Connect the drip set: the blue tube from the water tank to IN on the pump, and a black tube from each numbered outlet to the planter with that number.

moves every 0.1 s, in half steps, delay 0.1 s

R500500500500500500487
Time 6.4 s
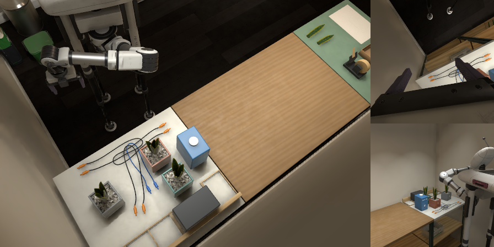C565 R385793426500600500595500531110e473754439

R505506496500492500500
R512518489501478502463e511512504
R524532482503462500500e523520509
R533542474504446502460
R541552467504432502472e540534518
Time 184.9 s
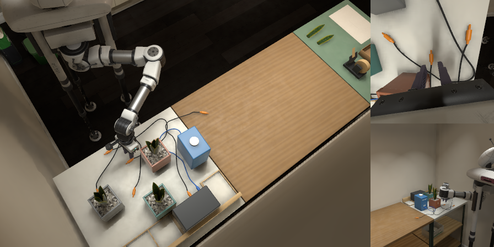C565 R447854370497598479427512568028e478788467

R502500499
hold
hold
R500516497500498500497
R500534494497498500500
R501544492497498500507
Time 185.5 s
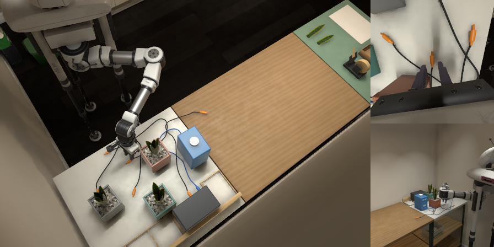C565 R447859369497598478426513567028e478790466

R501544492497498500500
R499538493
R499530493
R499518496
hold
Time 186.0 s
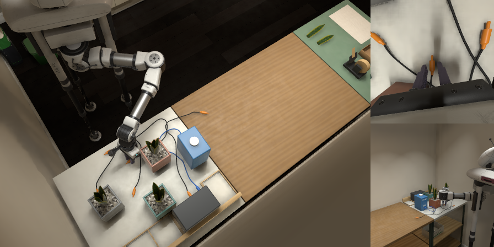C565 R447866367497597477426513566025e478795465

hold
R500500500500500500475
R500500500
hold
hold
hold
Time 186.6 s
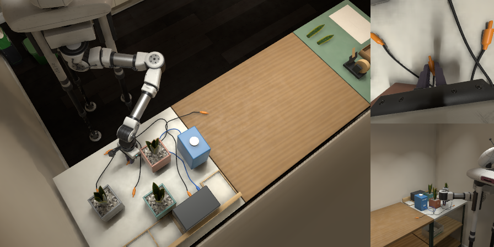C565 R447866367497597477426513566013e478795465

hold
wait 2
R500478500
R498456501499498498500
R498446510496492498500
R498456523496482498500
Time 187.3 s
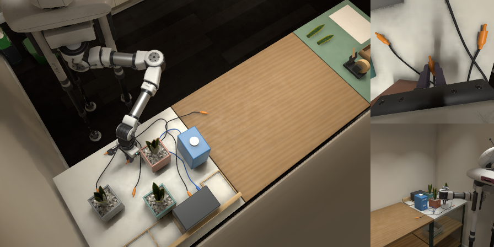C565 R446860368499597476425515564013e478791466

R500468540492464497500
R501476552489448494500
R504478560488440492500e498480555
R509476559488436492500
R516474552485436492500
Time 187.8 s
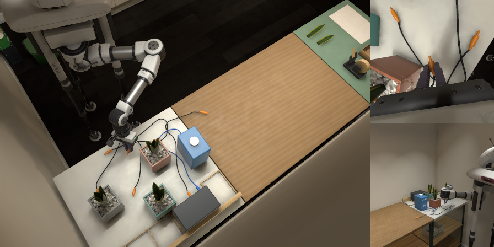C565 R448852382518594470405524519013e478785478

R525476544485436489500
R538488538487438488500
R549504535489438488500
R551524535491438487500
R550534533493442485500
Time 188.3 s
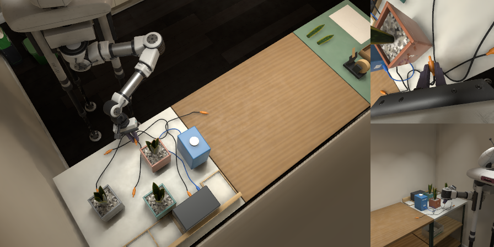C565 R457851390540588475410533470013e477783482

R541536528494454487500
R528530520496466490500
R515518511499480496500
R505506503500492497500
hold
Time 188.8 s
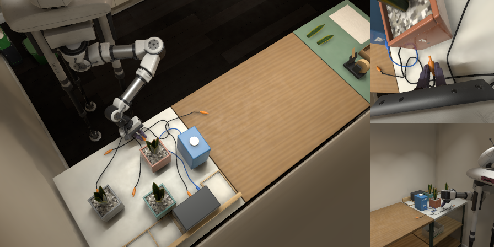C565 R463857395552584485424537447013e478787479

hold
hold
R505502493509496508500
R510504484519494513500
R513504473520492514500
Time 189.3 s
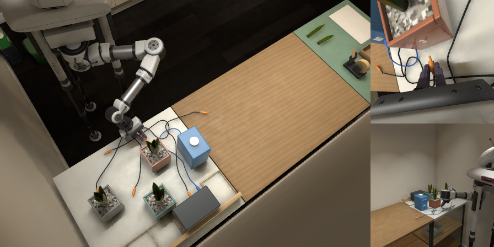C565 R464858393549587491423538448013e478786476

R516504470515494511500
R516502473508496506500
R516500478
R513500481
R511502485
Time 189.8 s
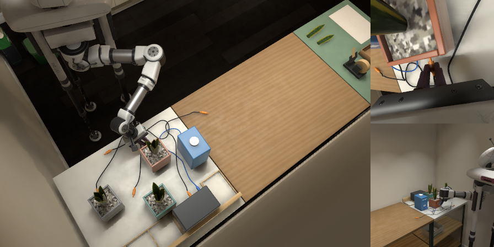C565 R468858387544590499423537449013e478787469

R508502488
hold
hold
hold
R512502495499508498500
R519502494500516500500
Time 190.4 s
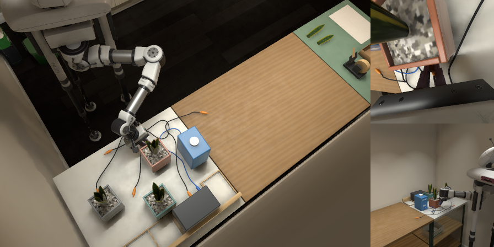C565 R469858386544590499422538450013e478787468

R526502493500522500500
R529502493500524500500
R533502492499526498500
R532502494500528500500
R536502490500528500500
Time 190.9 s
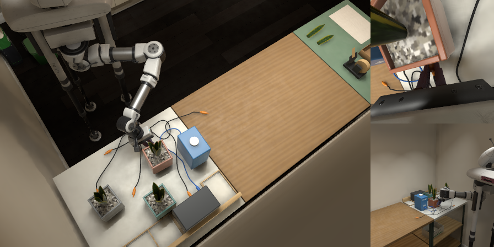C565 R475858385542590489412537469013e478786474

R536500487500528500500
R534500478500528497500
R526500472500524497500
R512500468500512500500
R500500466500500500500
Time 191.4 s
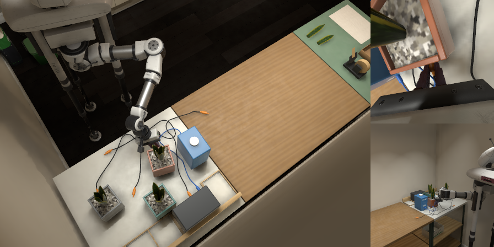C565 R482858380540590482408537485013e478786476

R490500464500490500500
R484500463500484500500
R480502467500480500500
R478502469497476500500
R477502470497472500500
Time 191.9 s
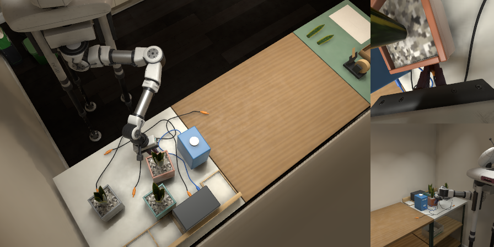C565 R478858372543590490413538469013e478787464

R477502467498472501500
R478502466498474501500
R481502466498474501500
R484502469498476501500
R488502471500480500500
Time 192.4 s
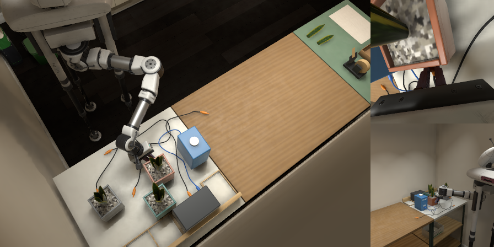C565 R474858365544590499421538451013e475788450

R496502474497488500500
R504502478
R511502480
R511502482499502498500
R509502486
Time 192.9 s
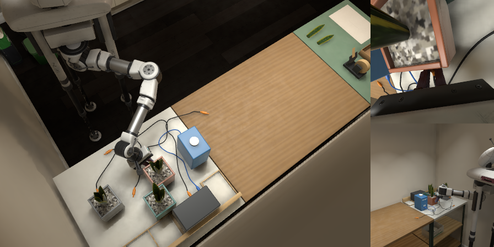C565 R474858361544590501424538447013e474789445

hold
R503502497
R498502501497500500500
hold
hold
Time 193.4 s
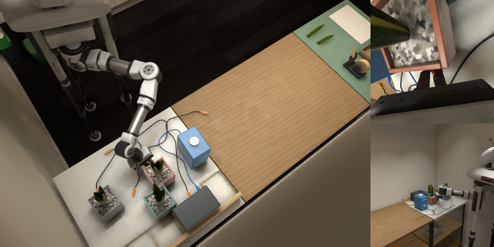C565 R475859361544590500424537446013e474789446

R499502508500504500500
R502502517500510500500
R507500526500514500500
R511500531501516502500
R515500532503518500500
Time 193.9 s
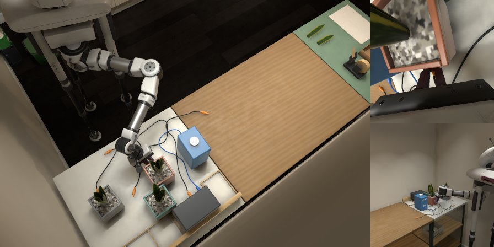C565 R476859364544590495420537453013e476788452

R515500532502520499500
R520500535502522499500
R523500538500524500500
R527500540500526500500
R528500542502526499500
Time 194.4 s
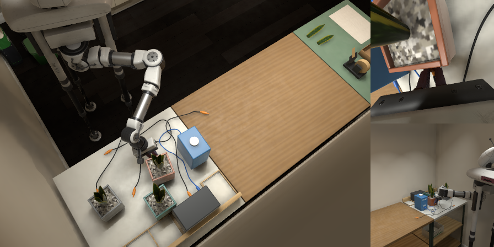C565 R481859372542589484411537473013e478787466

R529500546502524499500
R528500547500522500500
R522500550500514500500e497502566
R512500550
R500500548502494499500
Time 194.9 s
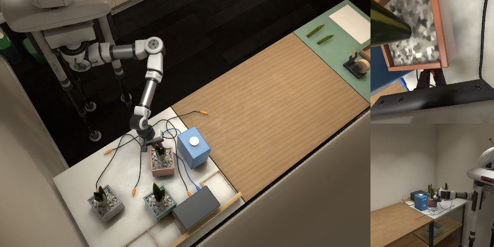C565 R486859382540589478408537485013e478787482

R487500546502482499500
R475500538500474500500
R465500530501468502500
R462500523501468502500
R458500516501468502500
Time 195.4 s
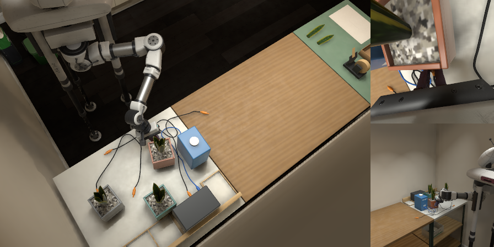C565 R479859391544589488414538466013e477786483

R457500511500468500500
R457500511500468500500
R464500513500476500500
R469500516500486503500
R481500514500494503500
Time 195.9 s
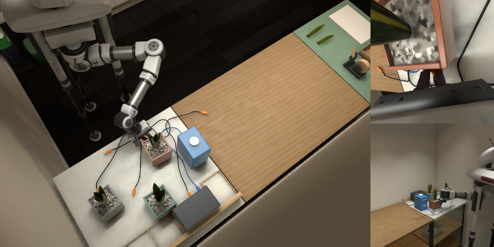C565 R470859394546589497424538447013e478787477

R491500508501496502500
hold
hold
R502502496
R505502493
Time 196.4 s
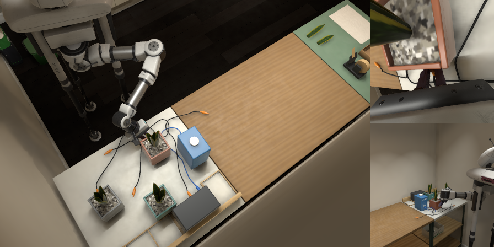C565 R469859395545589499425538446013e478787476

hold
hold
hold
hold
R502502499499502498514
R500502500
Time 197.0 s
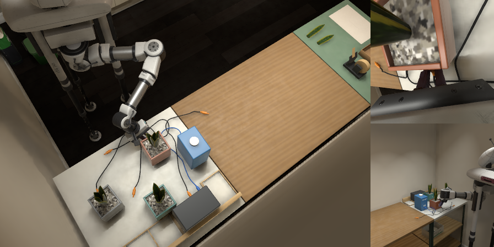C565 R469859395545589499425538446013e478787476

hold
R500502500
hold
hold
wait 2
R490480501
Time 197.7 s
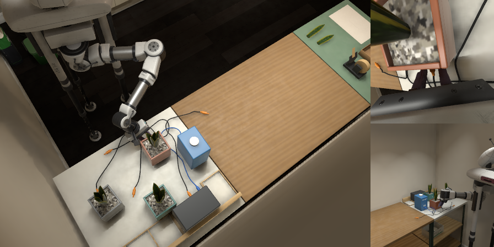C565 R469859395546589498424538447027e478787476

R480460501
R477450504498500501500
R485452513498498501506
R506460532494494502500
R529468552487490503505
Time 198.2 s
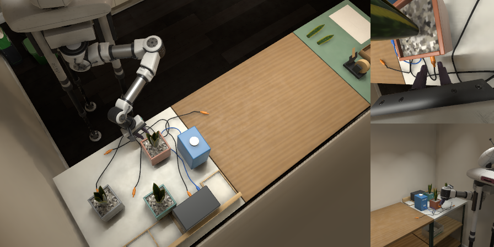C565 R466848397545589497425536445033e477781480

R553476570481486503500
R571480581480482504500
R588484585477478504500
R599486583476472505500
R608490573478466506500
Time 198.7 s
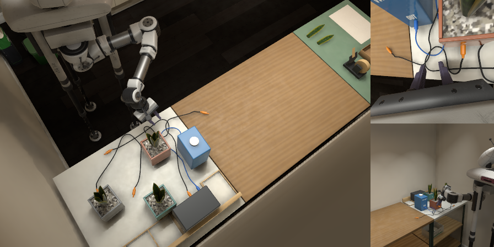C565 R484843417543590488435521427032e468785514

R616496560482460507500
R623504550486458505500
R624508545486456505500
R623516544487454503500
R621522541487454503500
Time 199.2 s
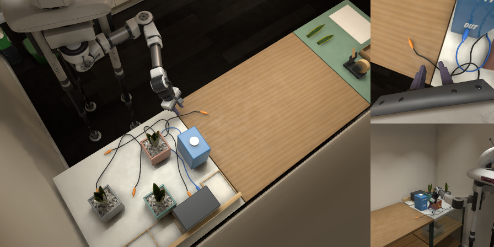C565 R518845431542590492469506405032e464791522

R608532533489460499500
R590540525490470498500
R563542514496482498500
R539538506497490500500
R517524498
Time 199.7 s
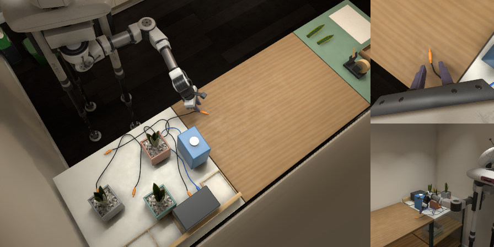C565 R536854436543590495488500401032e466798518

hold
hold
hold
hold
R508518501500508497503
R518534503500514494500
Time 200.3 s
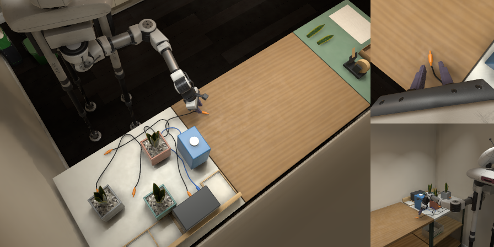C565 R536854436543590495488500401032e467799518

R522546504500516494500
R523546502499514496495
R520540499
R517532498499504498500
R509518498499502498505
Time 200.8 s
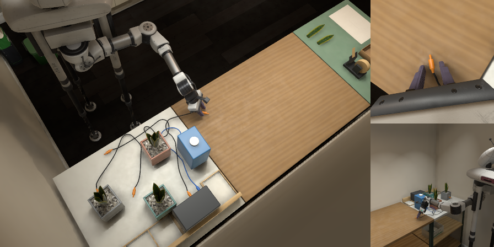C565 R542866436545588489477500403030e466805518

R503508500500502500514
hold
R500500500500500500470
hold
hold
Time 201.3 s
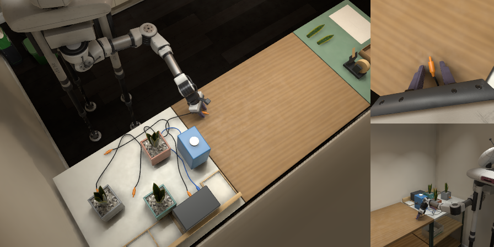C565 R542867436546588489477500403044e466806518

hold
hold
hold
hold
hold
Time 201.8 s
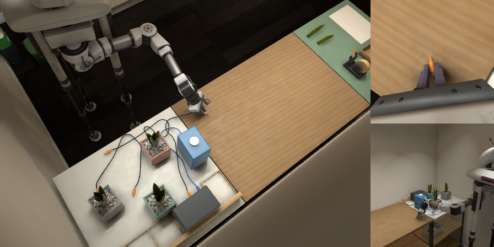C565 R542867436546588489477500403013e466806518

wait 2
R499476498500502500500
R493452495500504500500
R482428492500508500500
R471422488501512502500
R462416480501520502500
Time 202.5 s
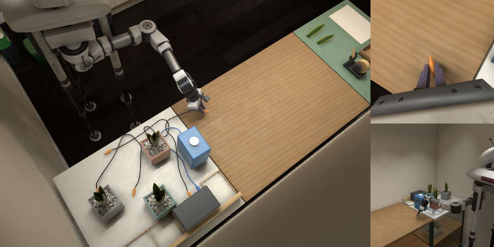C565 R539854435545588487472500404013e466799520

R454416474501524504500
R447414467501528504500
R440414459500532506500e499464498
R436416447500534506500e505472488
R433418439499536508500e510470478
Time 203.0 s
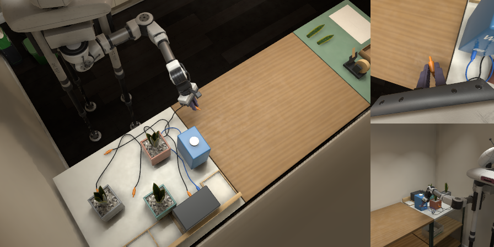C565 R525833426537590477449499414013e465790520

R434420430499538508500
R436420423499540508500
R441428414502542509500
R451436405505544509500
R465450393507546508500
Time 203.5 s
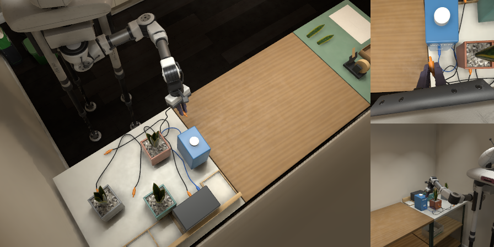C565 R509812403519593468420496441013e470781508

R478462384508548503500
R491480377511550501500
R499494374511548498500
R494510375513544494500
R483518377512540489500
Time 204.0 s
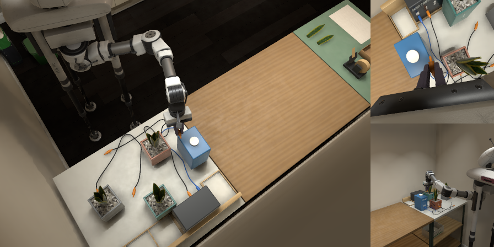C565 R507809375507596472403499474013e476777475

R467530386509534486500
R455540393505526485500
R445550407500514482500
R441558417499502480500
R434564430494488478500
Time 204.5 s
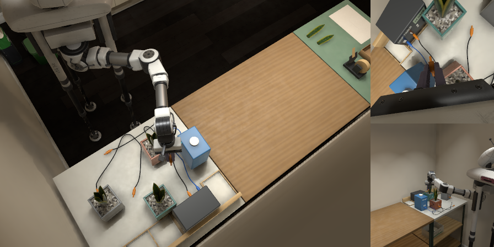C565 R495820349515596475401514493013e474778453

R430570441490478477500
R432572456487470476500e495518470
R437574464486464478500
R445578471487464479500
R452580475489466481500
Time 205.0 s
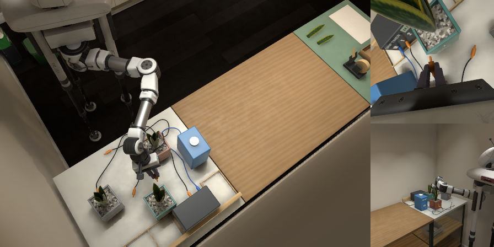C565 R478840337542587474412532464012e472782442

R460580482491470484500
R468576485493474485500
R478566490495480488500
R488552495495484491500
R493530498
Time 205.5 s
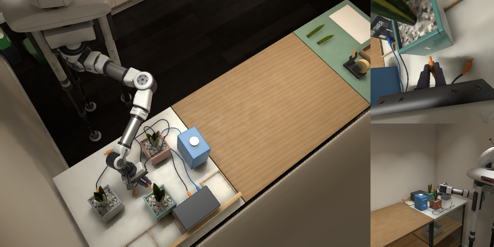C565 R472857334556580478425538446013e468790431

R497512500
hold
R500500500500500500500
hold
R500500500e496482495
Re489452491
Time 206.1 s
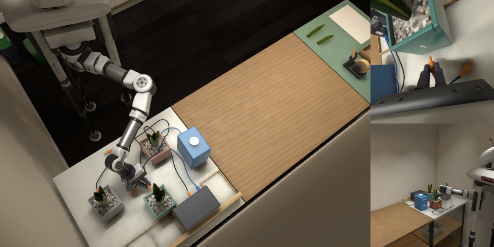C565 R472857334556580478425538446012e468790430

Re480430483
Re473422481
Re469424479
Re465428478
Re460430479
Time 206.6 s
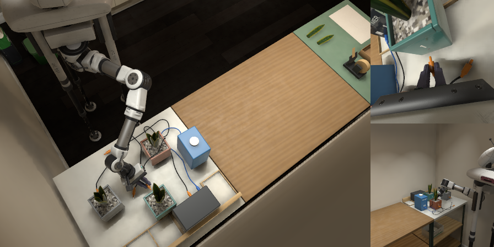C565 R471857334556580478425538446012e461771426

Re455436476
Re462450480
hold
hold
hold
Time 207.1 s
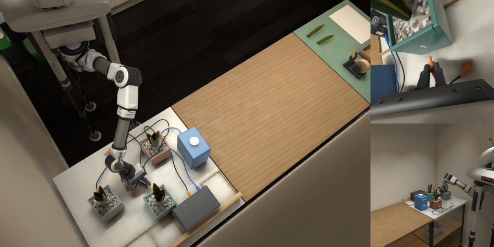C565 R471857334556580478425538446012e454762422

R511502491505498503500e509522498
R517504483509498508500e516542494
R518504479509498508500e516544494
R515502481e510532494
R511502482e506524495
